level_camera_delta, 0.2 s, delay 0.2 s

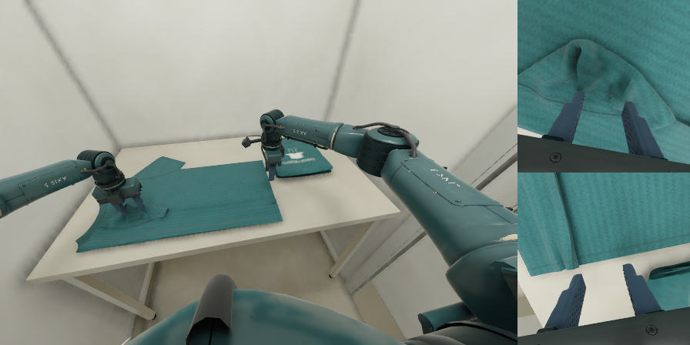R 42 435 500, 0 100 0, -19 0 98, 45. L -441 494 374, 0 100 0, 94 0 35, 45. Base. Head -11 41. Camera 550, 0 65 76, 100 0 0

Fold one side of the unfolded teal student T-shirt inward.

L500522501500515500500
